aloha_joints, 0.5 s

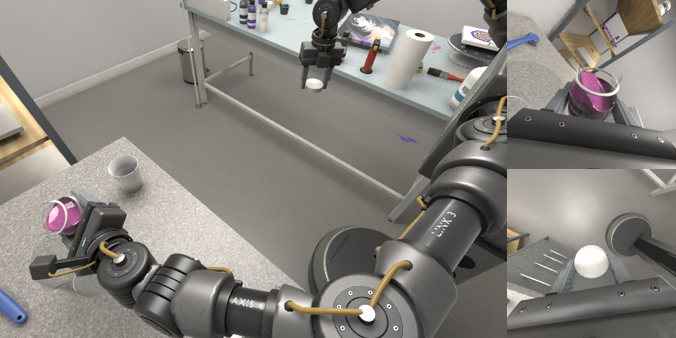R joints 127 -16 -122 80 -53 42 -124, 502 78 198, 0 0 -100, -73 -68 0, 56. L joints 65 88 -82 70 6 15 -47, 588 777 210, 98 6 -20, 18 -75 64, 67. Torso joints 769. Camera 178 752 652, 40 -50 -77, -75 -66 3
[1.126, 1.539, -1.427, 1.220, 0.103, 0.260, -0.820, 0.61, 2.219, -0.276, -2.126, 1.389, -0.927, 0.739, -2.160, 0.51, 0.769]

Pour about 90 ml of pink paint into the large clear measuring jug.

[1.127, 1.540, -1.427, 1.223, 0.103, 0.259, -0.820, 0.53, 2.219, -0.275, -2.125, 1.391, -0.927, 0.738, -2.159, 0.45, 0.769]
